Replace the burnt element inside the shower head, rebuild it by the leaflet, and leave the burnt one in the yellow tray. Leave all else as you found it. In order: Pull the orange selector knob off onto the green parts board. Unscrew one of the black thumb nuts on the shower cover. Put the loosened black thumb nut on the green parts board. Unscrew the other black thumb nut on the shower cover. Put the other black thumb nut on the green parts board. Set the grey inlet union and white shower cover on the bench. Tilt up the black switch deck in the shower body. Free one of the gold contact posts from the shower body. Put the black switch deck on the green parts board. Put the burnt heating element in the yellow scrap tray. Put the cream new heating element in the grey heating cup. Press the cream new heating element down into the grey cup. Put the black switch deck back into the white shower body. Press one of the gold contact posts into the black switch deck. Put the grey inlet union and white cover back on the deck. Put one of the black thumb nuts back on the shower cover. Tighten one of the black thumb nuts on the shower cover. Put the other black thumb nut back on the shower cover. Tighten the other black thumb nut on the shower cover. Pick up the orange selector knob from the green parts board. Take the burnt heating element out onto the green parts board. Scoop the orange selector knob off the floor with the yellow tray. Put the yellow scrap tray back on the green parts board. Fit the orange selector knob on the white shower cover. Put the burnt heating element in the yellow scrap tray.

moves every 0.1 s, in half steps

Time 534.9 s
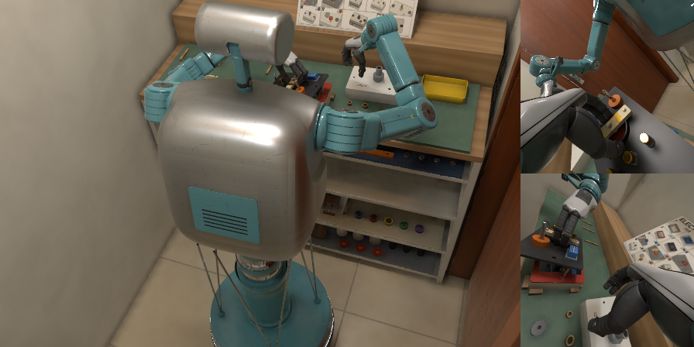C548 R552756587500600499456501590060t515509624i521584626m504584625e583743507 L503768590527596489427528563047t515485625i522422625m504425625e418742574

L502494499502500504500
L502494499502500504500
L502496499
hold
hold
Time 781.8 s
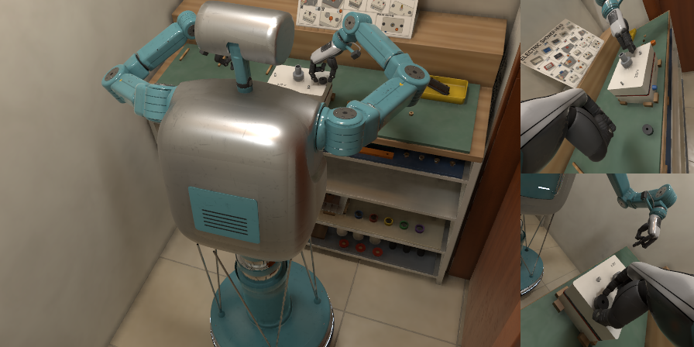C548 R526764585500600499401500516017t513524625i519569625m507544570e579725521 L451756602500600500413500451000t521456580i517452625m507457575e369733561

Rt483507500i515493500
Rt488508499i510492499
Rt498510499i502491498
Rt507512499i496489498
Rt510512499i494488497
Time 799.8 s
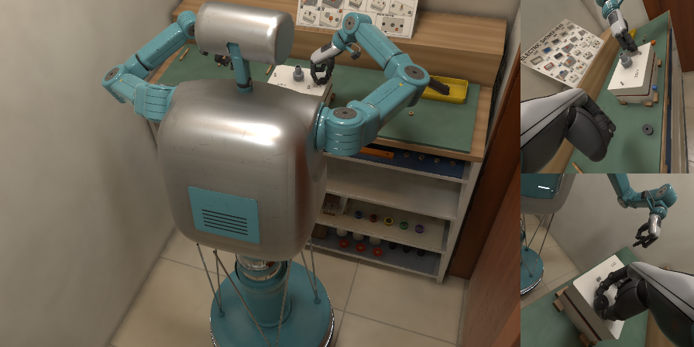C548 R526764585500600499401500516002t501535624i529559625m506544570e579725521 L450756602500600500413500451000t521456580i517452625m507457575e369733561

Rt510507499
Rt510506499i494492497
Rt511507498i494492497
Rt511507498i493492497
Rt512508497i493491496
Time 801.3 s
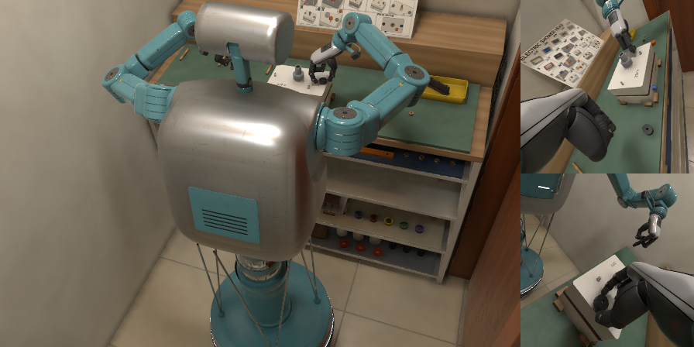C548 R526764585500600499401500516016t506525625i524568625m506544570e579725521 L451756602500600500413500451000t521456580i517452625m507457575e369733561

Rt489509500i511492500
Rt498510499i502491499
Rt506512499i495489498
Rt510512499i493488497
Rt510507500i494491498
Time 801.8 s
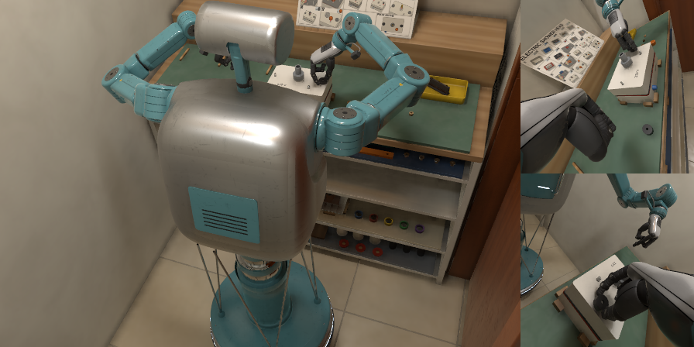C548 R526764585500600499401500516002t501535624i529560625m506544570e579725521 L450756602500600500413500451000t521456580i517452625m507457575e369733561

Rt510506499i495491497
Rt511506498i494491496
Rt512507498i494491496
Rt512507498i493491496
Rt512508497i493491496
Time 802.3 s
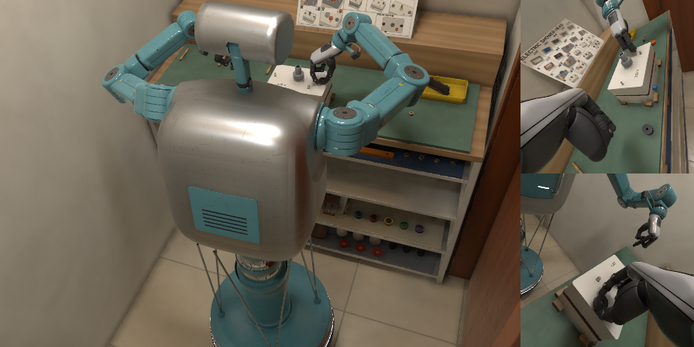C548 R526764586500600499401500516008t506530624i523563626m506544570e578725521 L450757602500600500413500451000t521456580i517452625m507457575e369733561

Rt512510497i493490496
Rt512511496
Rt510512497
Rt504499500i498501500
Rt503496500i499504500
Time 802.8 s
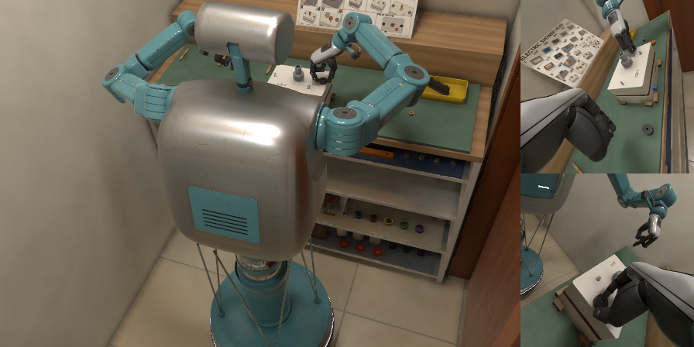C548 R526764586500600499401500516013t515527625i515565625m507544570e579725521 L451757602500600500413500451000t521456580i517452625m507457575e369733561

R499500498t501496500i499505500
Rt496498500i504503500
Rt488501500i511499500
Rt483506500i515494500
Rt485508500i513492500
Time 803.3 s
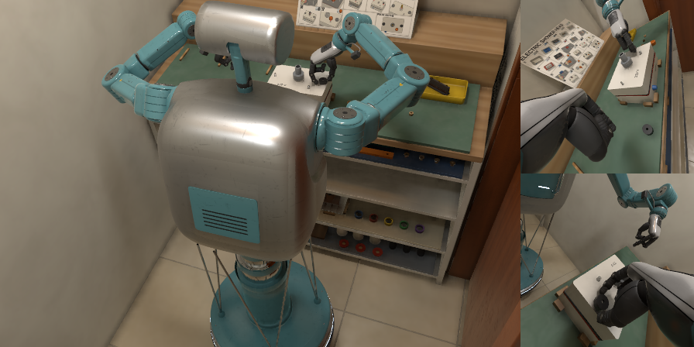C548 R526765585500600499401500516013t503526625i528566625m506544570e579725521 L451756602500600500413500451000t521456580i517452625m507457575e369733561

Rt494509499i506492499
Rt504511499i498490498
Rt509513499i493488497
Rt510507500
Rt510506499i494491497
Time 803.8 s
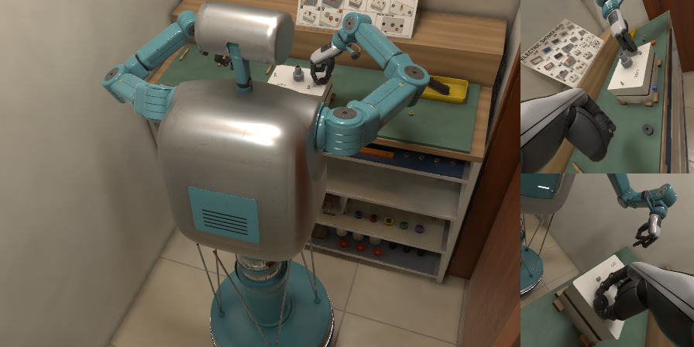C548 R526764585500600499401500516002t502534625i529560625m506544570e579725521 L450756602500600500413500451000t521456580i517452625m507457575e369733561

Rt511506499
Rt511507498i494492496
Rt512507498i493492496
Rt512508497i492491496
Rt513509497i493490496
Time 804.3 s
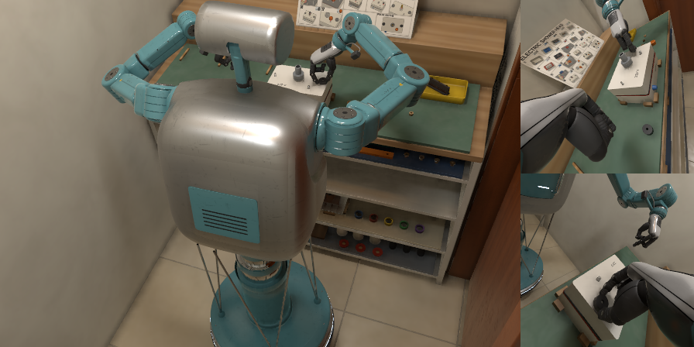C548 R526765586500600499401500515009t508530624i521563625m506544570e578725521 L450757602500600500413500451000t521456580i517452625m507457575e369733561

Ri494489497
Rt510512497
Rt505500500i497501500
Rt503497500i499503500
Rt502496499i499505499
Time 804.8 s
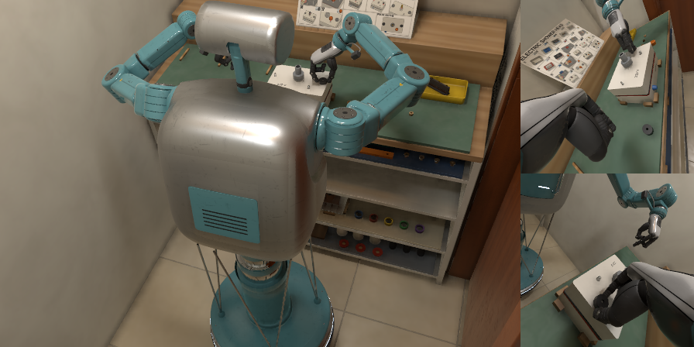C548 R526765585500600499401500516014t516526625i515566625m507544570e579725521 L451757602500600500413500451000t521456580i517452625m507457575e369733561

Rt499497499i502503499
Rt491500500i508501500
Rt484504500i514496500
Rt483507500i515493500
Rt490509500i509492500
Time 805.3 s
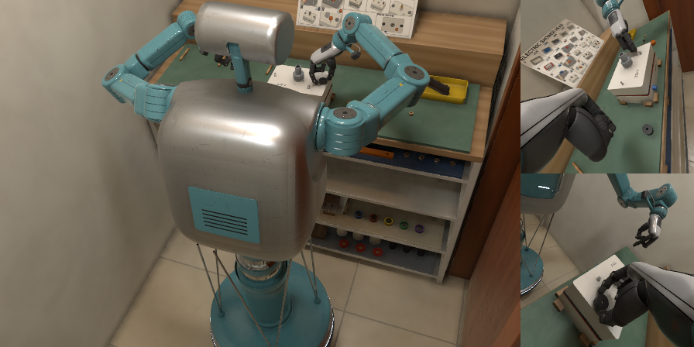C548 R526765585500600499401500516011t500528624i530564625m506544570e579725521 L451756602500600500413500451000t521456580i517452625m507457575e369733561

Rt500510500i501491499
Rt508512499i495488497
Rt510512498i493488496
Rt510506499i494491497
Rt510506499
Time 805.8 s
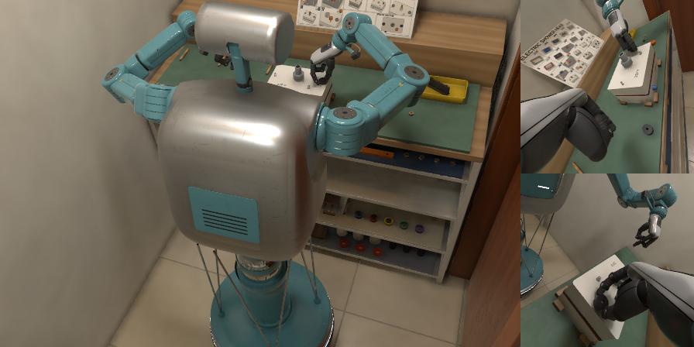C548 R526765585500600499401500516002t502535624i529560625m506544570e579725521 L450757602500600500413500451000t521456580i517452625m507457575e369733561

Rt511505499i494492497
Rt512507498i493492496
Rt512507497i492492496
Rt513508497i493491496
Rt512510497i494490497
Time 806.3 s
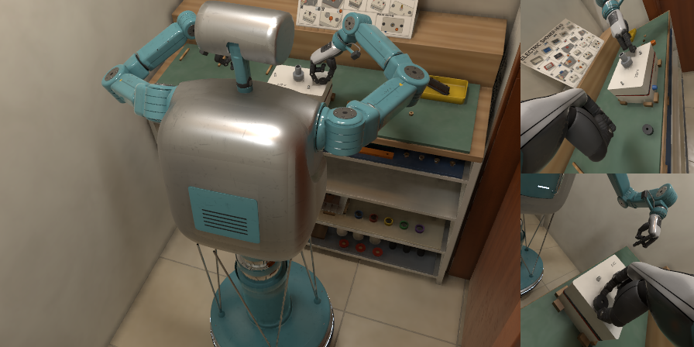C548 R526765586500600499401500515010t509529624i520564625m506544570e578725521 L450757602500600500413500451000t521456580i517452625m507457575e369733561

Rt511511497i496489497
hold
Rt504498500i498502500
Rt503495500i499504500
Rt500496500i500505500
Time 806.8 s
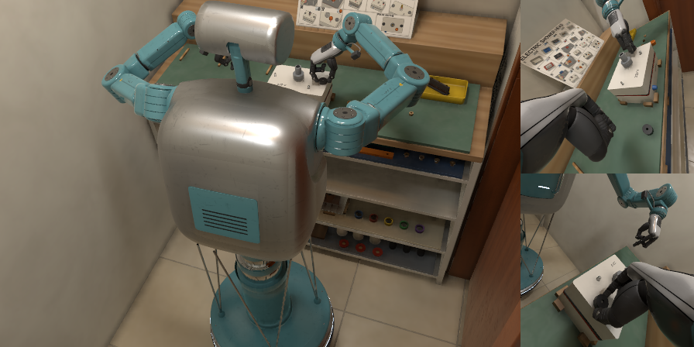C548 R526765585500600499401500516015t516525625i515567625m507544570e579725521 L451756602500600500413500451000t521456580i517452625m507457575e369733561

Rt494498500i505502500
Rt487502500i512498500
Rt484506500i516494500
Rt487509500i512492500
Rt496510500i504491499
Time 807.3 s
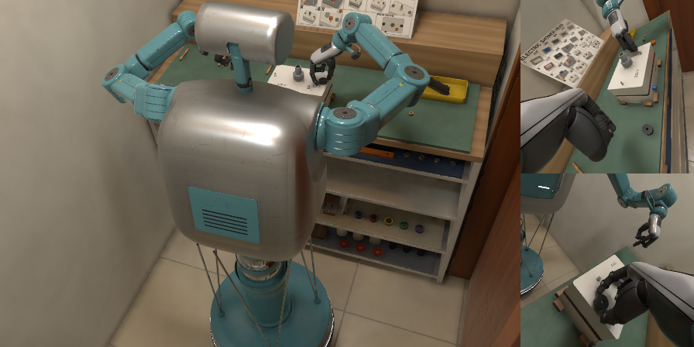C548 R526765585500600499401500516008t499530625i531563625m506544570e579725521 L451756602500600500413500451000t521456580i517452625m507457575e369733561

Rt505512499i497489498
Rt509512498i493488496
Rt510507499i494491497
Rt510506499i494491497
Rt511506499i494492497
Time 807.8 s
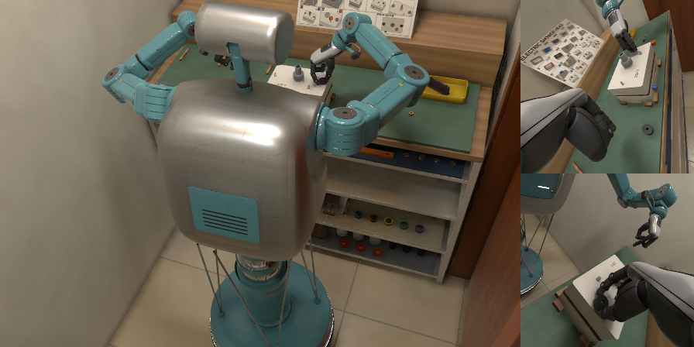C548 R526765586500600499401500516003t503534624i528560625m506544570e578725521 L450757602500600500413500451000t521456580i517452625m507457575e369733561

Rt511507498i493492496
Rt512507498i493492496
Rt512508497i493491496
Rt512509497i494490496
Rt512511497i495489497
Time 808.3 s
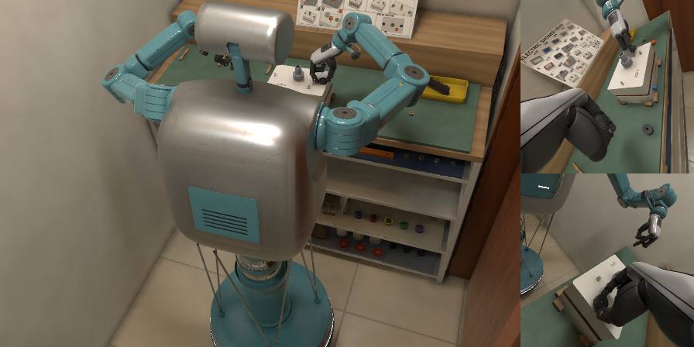C548 R526765586500600499401500516010t511529624i518564625m506544570e578725521 L450757602500600500413500451000t521456580i517452625m507457575e369733561

hold
Rt505499500i497501500
Rt503496500i499504500
R499500498t501496499i499505499
Rt497497499i503503499
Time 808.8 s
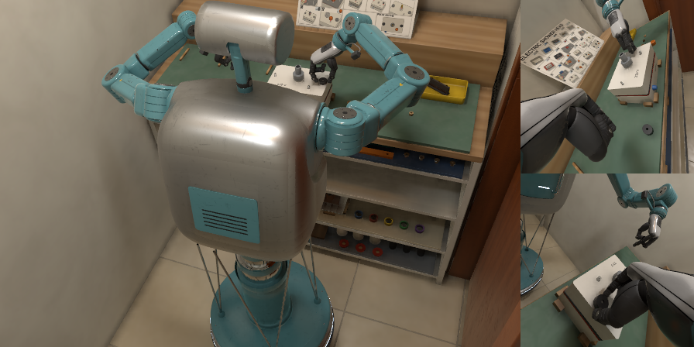C548 R526765585500600499401500516016t516525624i515568625m507544570e579725521 L451756602500600500413500451000t521456580i517452625m507457575e369733561

Rt490500500i510500500
Rt484505500i515495500
Rt484508500i514492500
Rt492509500i507492500
Rt502511500i499490499
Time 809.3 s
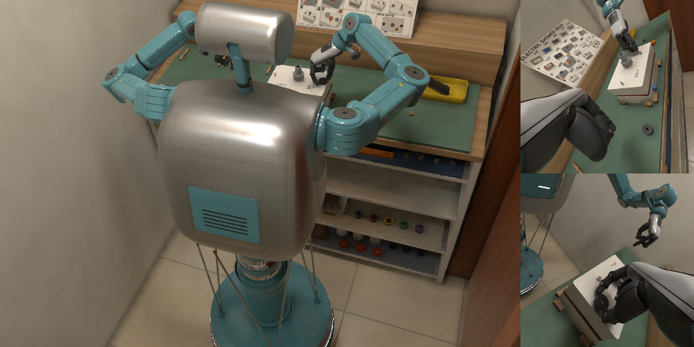C548 R526765585500600499401500516006t499531624i531561625m506544570e579725521 L451757602500600500413500451000t521456580i517452625m507457575e369733561

Rt509512499i494488497
Rt511508499i494490497
Ri494491497
Rt510506499i494492497
Rt510506499i493492497
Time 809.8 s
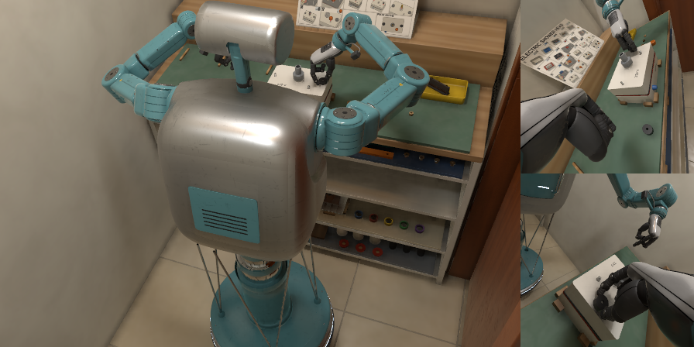C548 R526765585500600499401500516004t503533624i527560625m506544570e579725521 L450757602500600500413500451000t521456580i517452625m507457575e369733561

Rt511507498i493492496
Rt512508497i493491496
Rt513509497i494490496
Rt512510497i494490497
Rt511511497
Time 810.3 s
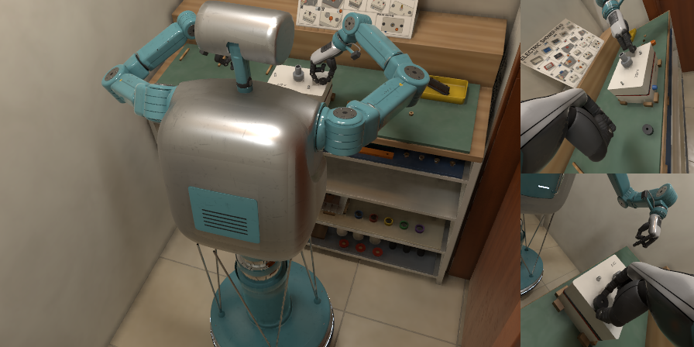C548 R526765586500600499401500516010t512529624i517564625m506544570e579725521 L450757602500600500413500451000t521456580i517452625m507457575e369733561

Rt506500500i497501500
Rt504497500i498502500
Rt503496500i499504500
Rt500497499i501503499
Rt493499499i507502499
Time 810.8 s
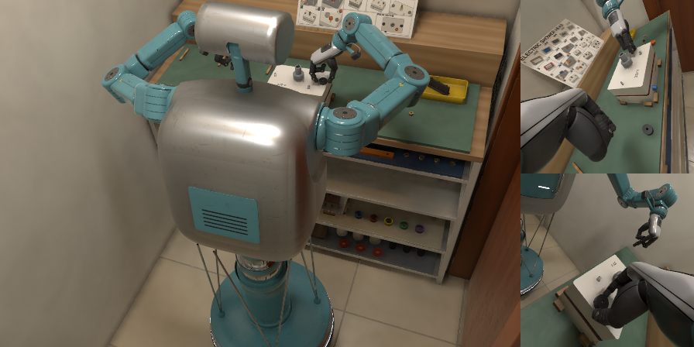C548 R526765585500600499401500516017t516524624i516568625m507544570e579725521 L451756602500600500413500451000t521456580i517452625m507457575e369733561

Rt485503500i513498500
Rt483507500i515494500
Rt489508500i511492500
Rt498510500i502490499
Rt506512499i495488498
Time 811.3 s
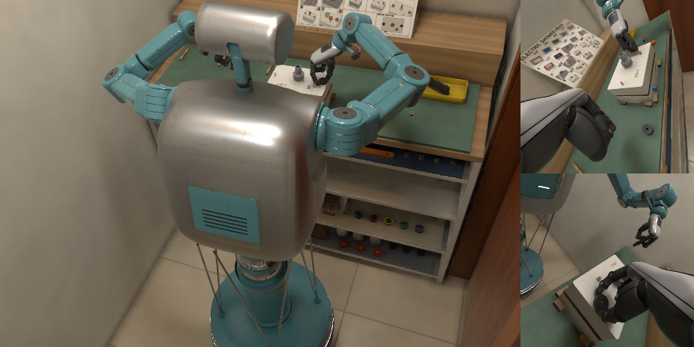C548 R526765585500600499401500516004t500533624i531560625m506544570e579725521 L451756602500600500413500451000t521456580i517452625m507457575e369733561

Rt510512499i493488497
Rt510507499i494491497
Rt510506499
Rt511506499i494492497
Rt512506498i494492496
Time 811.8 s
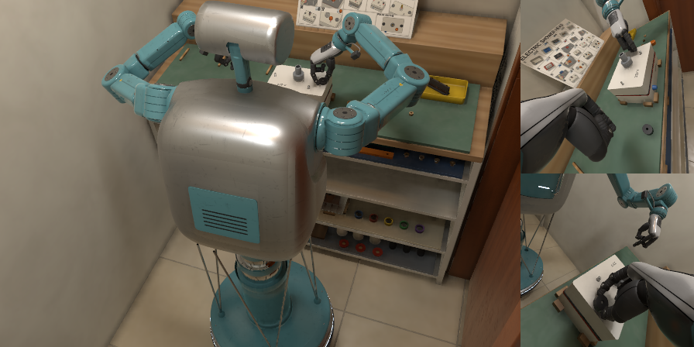C548 R526765585500600499401500515004t503533624i527560626m506544570e579725521 L450757602500600500413500451000t521456580i517452625m507457575e369733561

Rt513507498i493492496
Rt513508497i493491496
Rt513509497i493490496
Rt512510497
Rt511512497i497489497
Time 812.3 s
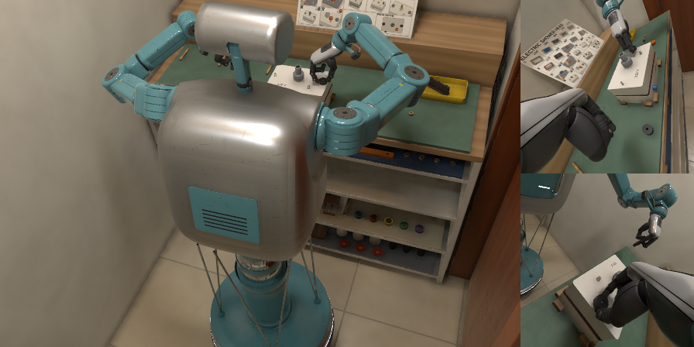C548 R526765586500600499401500515010t512528624i517564625m506544570e579725521 L450757602500600500413500451000t521456580i517452625m507457575e369733561

Rt506499500i497502500
Rt505496500i498505500
Rt503495500
Rt497497500i504503500
Rt489501500i511499500
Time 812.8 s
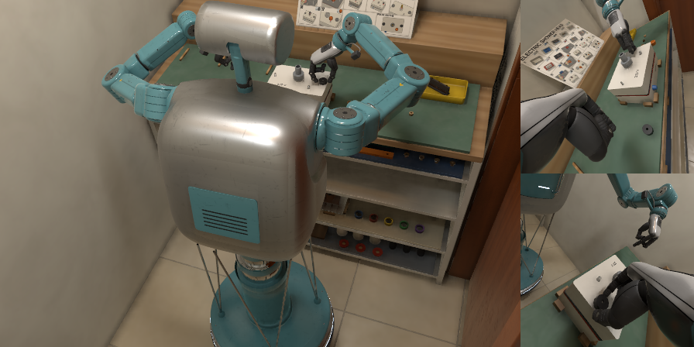C548 R526765585500600499401500516017t514524624i517569625m507544570e579725521 L451756602500600500413500451000t521456580i517452625m507457575e369733561

Rt484506500i516495500
Rt486508500i514493500
Rt494509499i506491499
Rt503511499i497489498
Rt509513499i493487497
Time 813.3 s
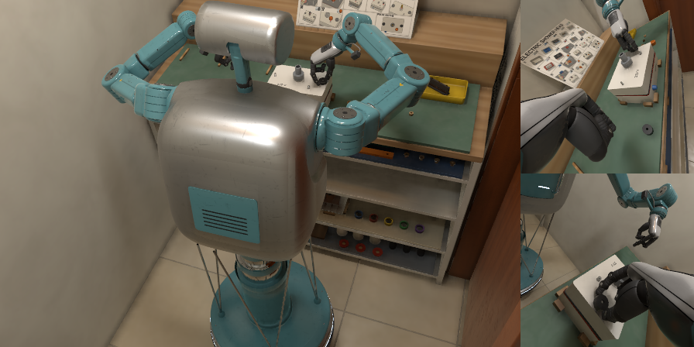C548 R526765585500600499401500516002t501534624i530559625m506544570e579725521 L451757602500600500413500451000t521456580i517452625m507457575e369733561

Rt510508500i493491498
Ri494492497
Rt510506499
R501502502t511507498i494492496
Rt512507498i493492496
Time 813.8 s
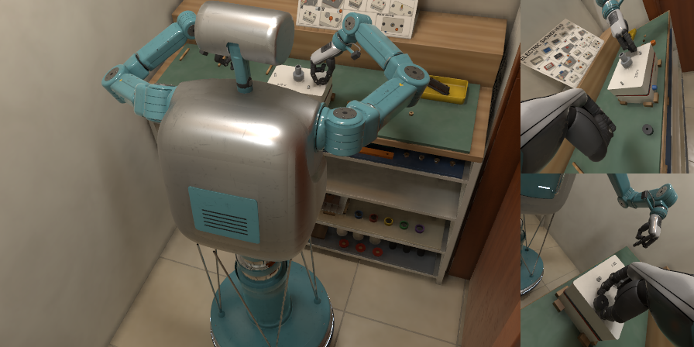C548 R526765585500600499401500515005t503533624i526561625m506544570e579725521 L450756602500600500413500451000t521456580i517452625m507457575e369733560

Rt513507497i492492496
Rt514509497i493491496
Rt513510497i494490497
Rt512512497
Rt508500500i497501500
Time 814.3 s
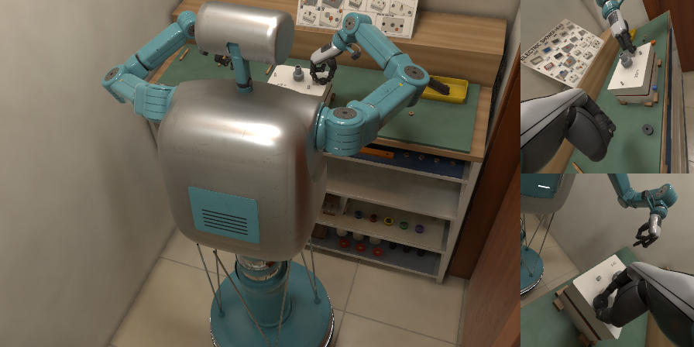C548 R526765586500600499401500515010t511529624i516564625m506544570e578725521 L450757602500600500413500451000t521456580i517452625m507457575e369733561

Rt507497500i499503500
Rt505495500i499505500
Rt500496500i502504500
Rt491499500i508501500
Rt485504500i514496500
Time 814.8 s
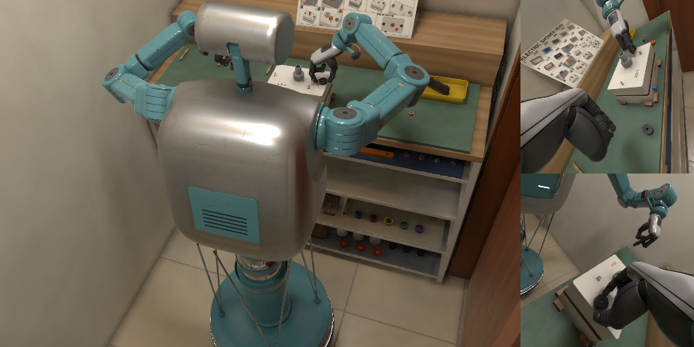C548 R526765586500600499401500516017t511524624i520569625m506544570e579725521 L451757602500600500413500451000t521456580i517452625m507457575e369733561

Rt484508500i515493500
Rt491509500i509492500
Rt500510499i501490498
Rt507512499i494488497
Rt509512498i493488496
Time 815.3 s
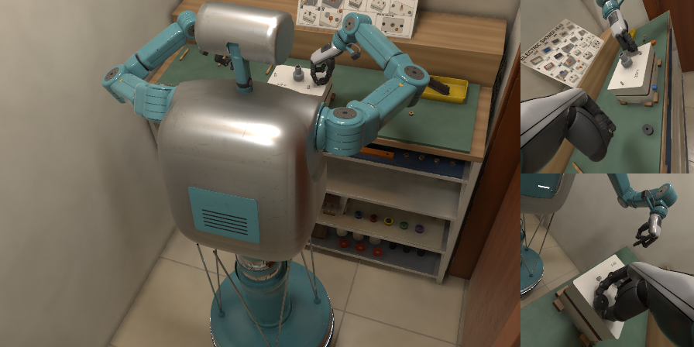C548 R526765585500600499401500516002t501535624i530559625m506544570e579725521 L450757602500600500413500451000t521456580i517452625m507457575e369733561

Rt510506500i494491498
R500500500t510506499i494492497
Rt511506499i494492497
Rt512506498i493492496
Rt513507498i493492496
Rt514508497i492492496
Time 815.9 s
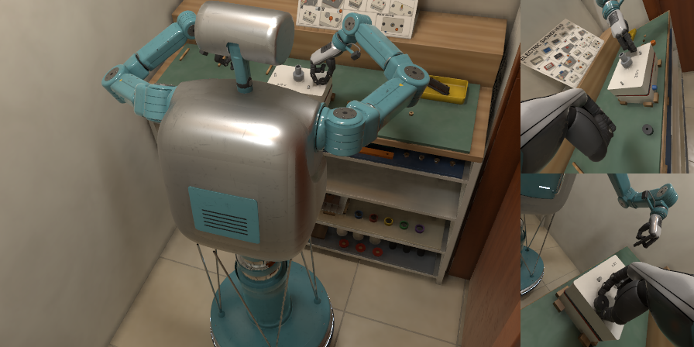C548 R526765585500600499401500515005t503532623i525562625m506544570e578725521 L450756602500600500413500451000t521456580i517452625m507457575e369733560

Rt516508498i493491497
Ri495490497
Rt514509498
Rt510495501i498503500
Rt510492501i499507500
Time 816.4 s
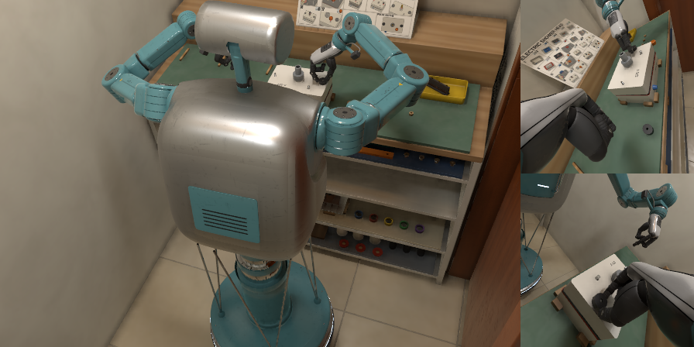C548 R526765586500600500401500515007t508531623i516563625m507544570e578725521 L450757603500600500413500451000t521456580i517452625m507457575e369733561

Rt507492501
Rt498497500i505503500
Rt488502500i512498500
Rt484506500i516494500
Rt487508500i512492500
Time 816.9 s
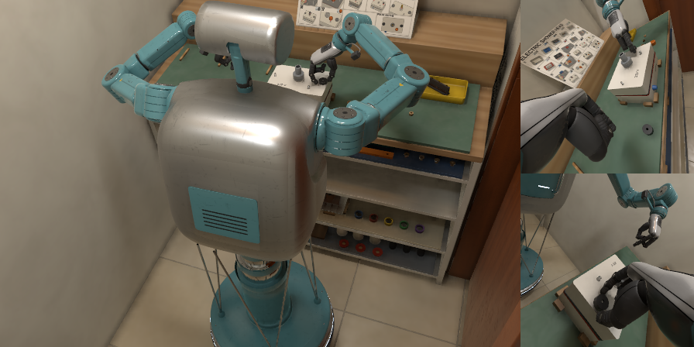C548 R526765585500600499401500516014t505526624i526567625m506544570e579725521 L451757602500600500413500451000t521456580i517452625m507457575e369733561

Rt496509500i504491499
Rt504512499i496489498
Rt509513499i493488497
Rt510507499i494491497
Rt510506499
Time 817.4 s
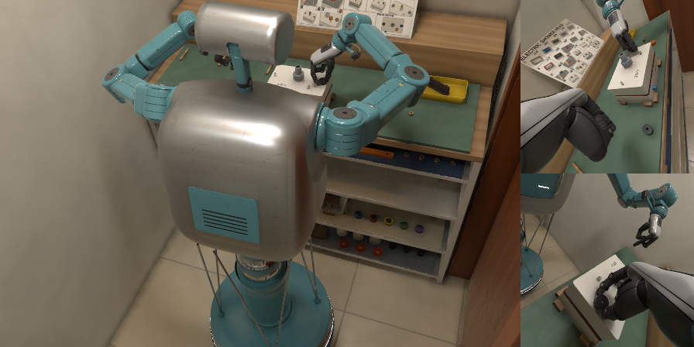C548 R526765585500600499401500516002t502534625i529559625m506544570e579725521 L451756602500600500413500451000t521456580i517452625m507457575e369733561

Rt510506499i494492497
Rt511506498i493492496
Rt512507498i492492496
Rt514507497i493492496
Rt515508498i493491497
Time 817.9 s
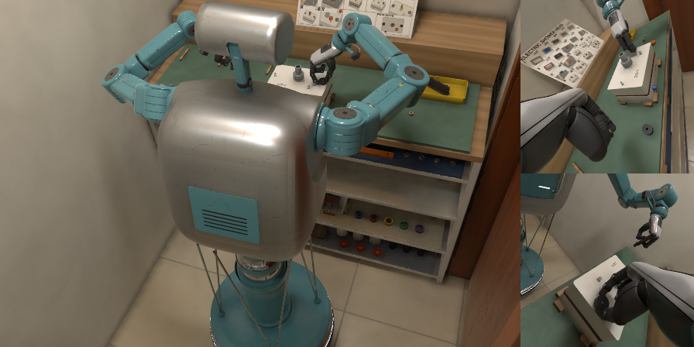C548 R526765586500600499401500515005t504533623i522562625m506544570e578725521 L450757602500600500413500451000t521456580i517452625m507457575e369733561

Rt515508498i495490497
Rt514509498
Rt511507498i499491497
Rt509500500i499498499
Rt509492501i499505500
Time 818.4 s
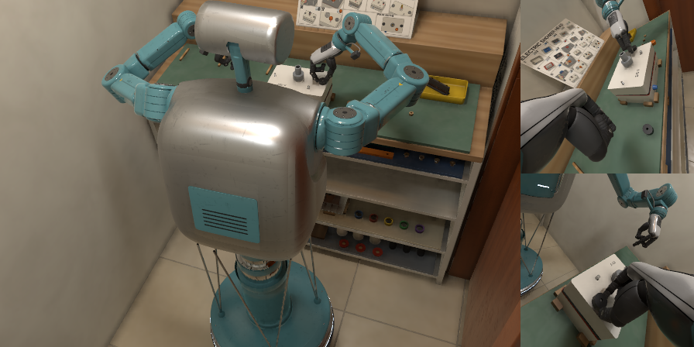C548 R526765586500600500401500515006t508532623i516563625m507544570e578725521 L450757603500600500413500451000t521456580i517452625m507457575e369733561

Rt509491501i499507500
hold
Rt502498500
Rt499499500
hold
Rt500501500m500500501
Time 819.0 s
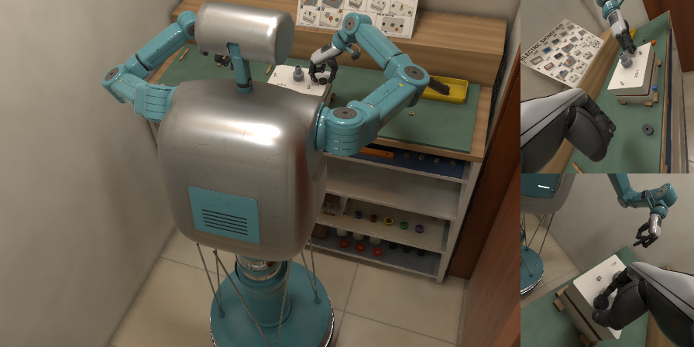C548 R526765585500600499401500516018t516524624i515570625m507544570e579725521 L451757602500600500413500451000t521456580i517452625m507457575e369733561

Rt499501501i500500501m500500502
hold
Rt499498500i500502500m500500502
Rm500500502
hold
R500502500t500499500m500500502
hold
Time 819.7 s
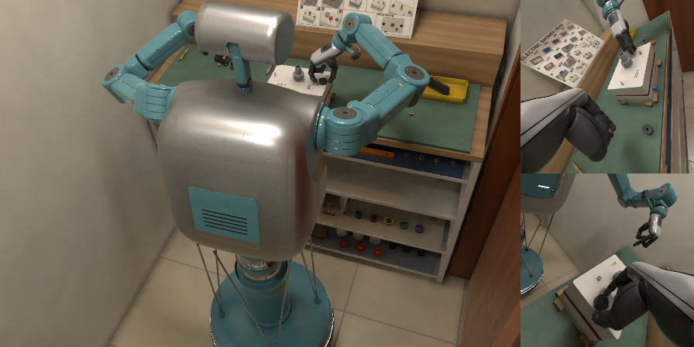C548 R526765585500600499401500516021t515522624i515572625m507544573e579725521 L451757602500600500413500451000t521456580i517452625m507457575e369733561

R500502500
R500502500
hold
R500502500
R500500500
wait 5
Rt500505500i500496500
hold
Rt500505500
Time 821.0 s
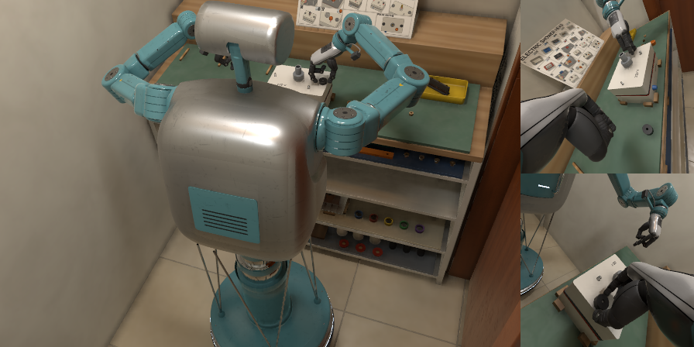C548 R526765585500600499401500516017t515525624i515570625m507544574e578725521 L451756602500600500413500451000t521456580i517452625m507457575e369733561

Rt500504500i500496500
Rt500499500i500496500
hold
Ri500496500
R500502500i500496500
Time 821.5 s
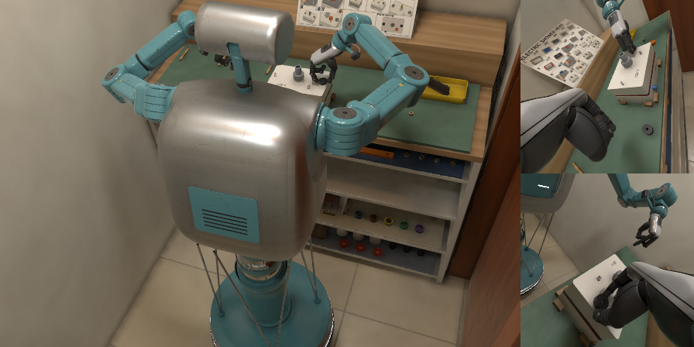C548 R526765586500600499401500516014t515525624i515565625m507544574e578725521 L450757602500600500413500451000t521456580i517452625m507457575e369733561

hold
R501504497i500495500
R499504498
Ri501495500
Rt500504499i500497499
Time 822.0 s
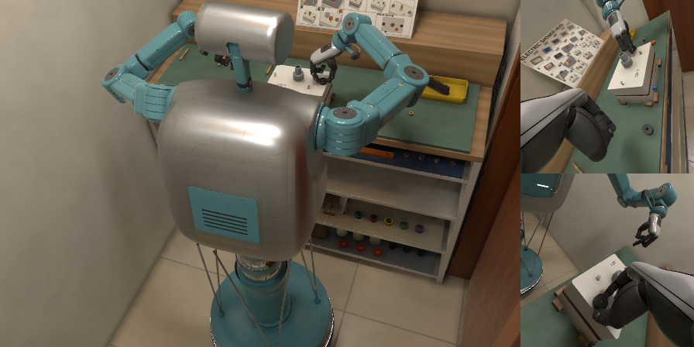C548 R526765586500600500401500516013t515524624i516560626m507544574e578725521 L450757602500600500413500451000t521456580i517452625m507457575e369733561

R502504499t500509499i501493498m499499498
Rt501514497i502489496m500500497
Rt501513497i502488496
R501506497i502488496m500500497
Rm500500497
R499506498
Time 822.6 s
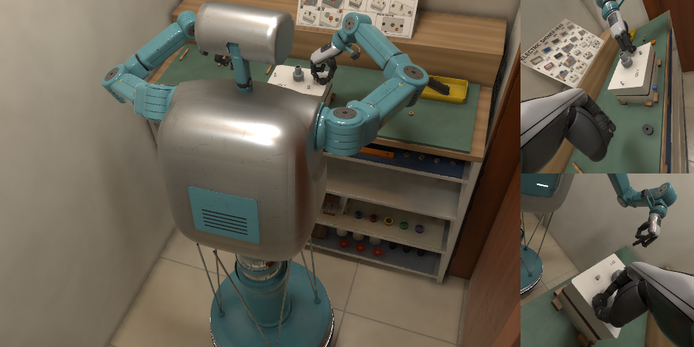C548 R526765586500600500401500516006t514530623i516559625m507544571e578725521 L450757602500600500413500451000t521456580i517452625m507457575e369733561

R500504500m500500497
Rm500500497
R501504497
Rm500500497
R501504497t504509498m500500497
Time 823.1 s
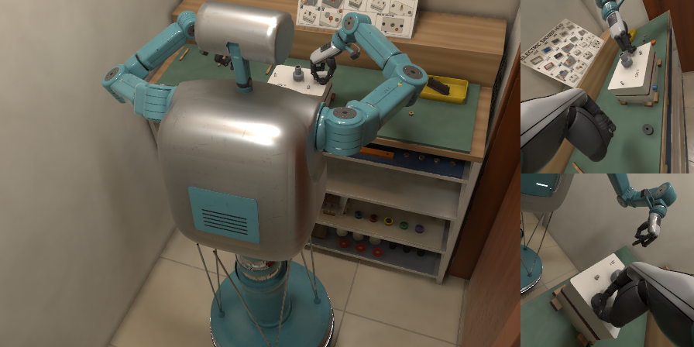C548 R526765587500600500401500516004t512532623i516557625m507545567e578725522 L450757602500600500413500451000t521456580i517452625m507457575e369733561

R502506499
Ri502490497m500500497
R500504496
R499504494i501491497
R500506496t504506499
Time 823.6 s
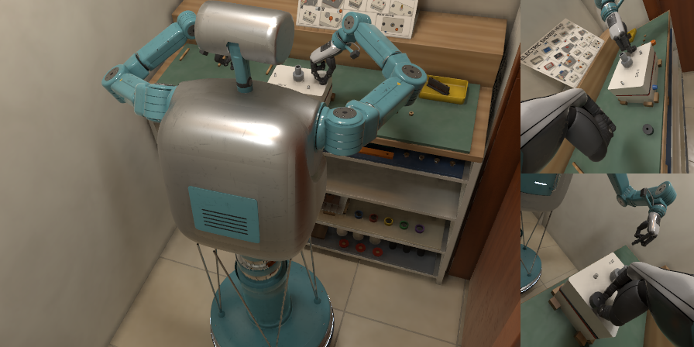C548 R526765588500600500401500516000t512535622i517554624m507545563e577725522 L450757603500600500413500451000t521456580i517452625m507457575e369733561

R501506497t504506499i501491497
R501504497
R501504497t503505499
Rt503505499i501492497
R501504497
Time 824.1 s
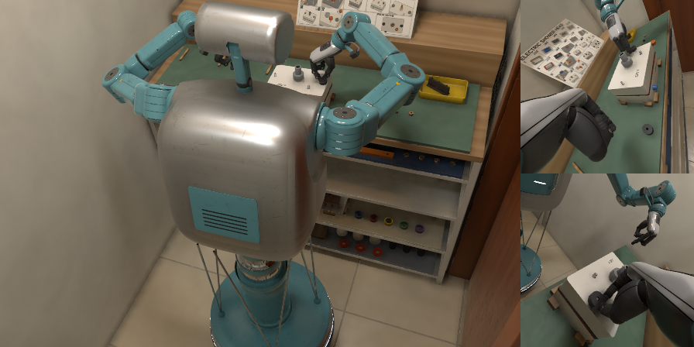C548 R526765589500600500401500516000t513540622i517551624m507545563e576725523 L450757602500600500413500451000t521456580i517452625m507457575e369733561

hold
hold
hold
Rt502502500
R500502496500502500500
